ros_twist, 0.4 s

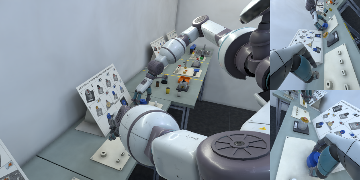R 534 -382 40, -1 1 -100, 77 63 0, 54, tips 21 20 153, 34 93 154, 9 95 154. L 664 47 116, 46 -12 -88, -9 98 -18, 4, tips 22 -40 153, 24 -76 155, 8 -54 93. Camera 529 755 684, 5 -90 -44, -100 -6 2

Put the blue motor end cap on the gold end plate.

right_twist: {linear: {x: 0.017, y: 0.100, z: 0.159}, angular: {x: 0.00, y: -0.01, z: 0.28}}
right_gripper: {position: 0.039}
right_thumb: {thumb_x: 0.000, thumb_y: 0.000, thumb_z: 0.000}
right_index: {index_x: 0.000, index_y: 0.000, index_z: 0.000}
right_middle: {middle_x: 0.000, middle_y: 0.000, middle_z: 0.000}
left_twist: {linear: {x: 0.000, y: 0.000, z: 0.000}, angular: {x: 0.00, y: 0.00, z: 0.00}}
left_gripper: {position: 0.004}
left_thumb: {thumb_x: 0.000, thumb_y: 0.000, thumb_z: 0.000}
left_index: {index_x: 0.000, index_y: 0.000, index_z: 0.000}
left_middle: {middle_x: 0.000, middle_y: 0.000, middle_z: 0.000}
